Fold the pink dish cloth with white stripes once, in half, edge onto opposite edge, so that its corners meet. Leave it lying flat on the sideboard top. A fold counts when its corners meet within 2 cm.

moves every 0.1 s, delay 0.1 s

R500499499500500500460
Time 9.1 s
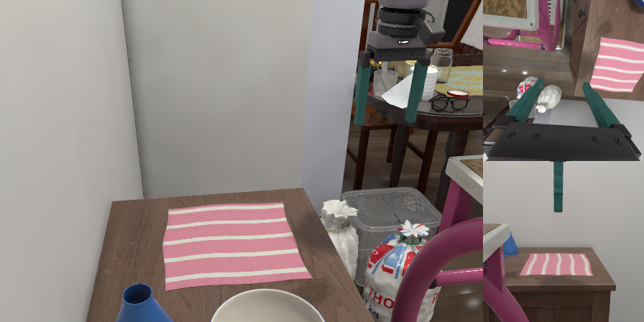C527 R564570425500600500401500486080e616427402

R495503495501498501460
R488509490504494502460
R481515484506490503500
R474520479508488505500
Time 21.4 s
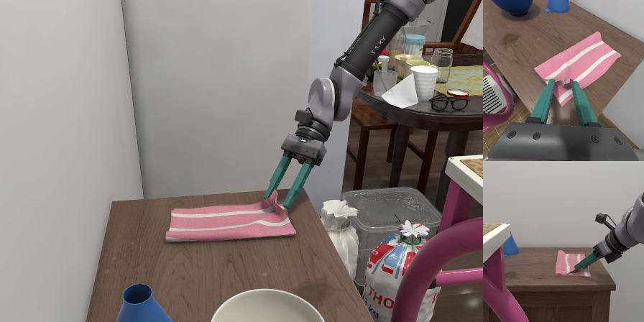C527 R521618439453565440421501562035e610501482

R507473505511491497525
R499471499513489496500
R491473494514488496500
R482480492514488496500
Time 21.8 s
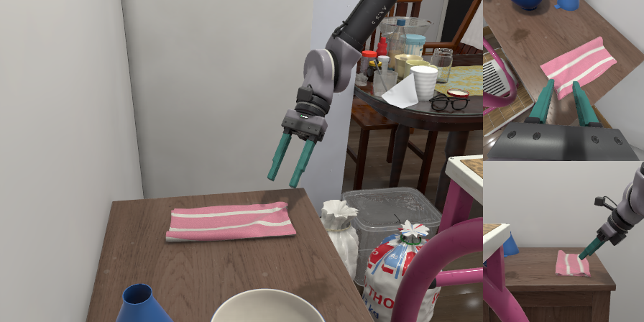C527 R522607441463575445414495551053e607485474

R475489491514488496500
R471496490514488496500
R470500490514488496500
R471501490514488496500
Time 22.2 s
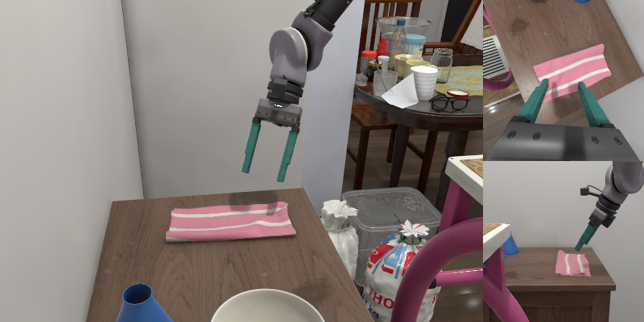C527 R512604438477587456406491533060e591475456

R472501490514489496500
R472500488514489496500
R472500487514488496500
R473502487514488497500
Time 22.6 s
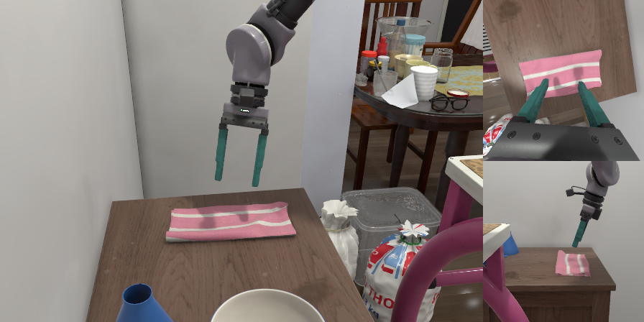C527 R499604433488595471401492515060e576475438

R474505486514488497500
R477509485514489496500
R480514484514489496500
R485520485512491497500
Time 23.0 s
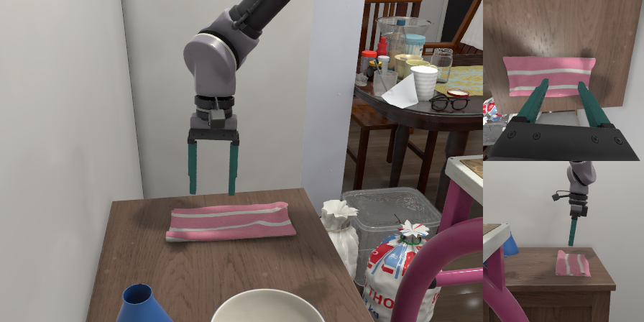C527 R488608427497599489400497496060e564480421

R489523487509493499500
R495525488
R500524489502499500500
R502518491
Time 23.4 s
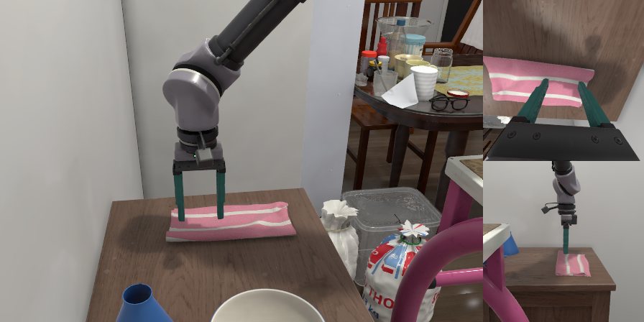C527 R485618422500600500401500488060e557489410

R501511493e497507501
R502505497
hold
hold
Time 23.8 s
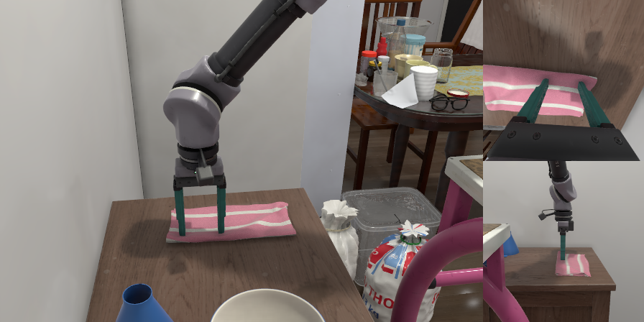C527 R485623420500600500401500488060e555493409

hold
R501499499
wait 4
R502486500
R504473501
R508461504
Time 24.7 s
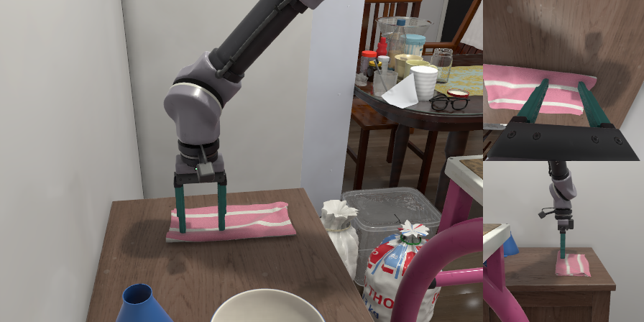C527 R485619420500600500401500488060e556491409

R513455506
R517452509
R520456510
R519465510
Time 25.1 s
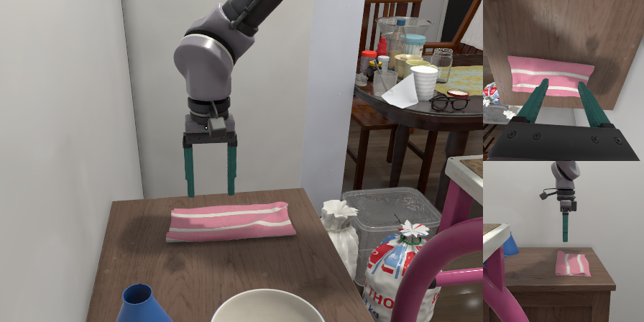C527 R491601423499600500401499488060e563477409

R516476508
R509487504
hold
hold
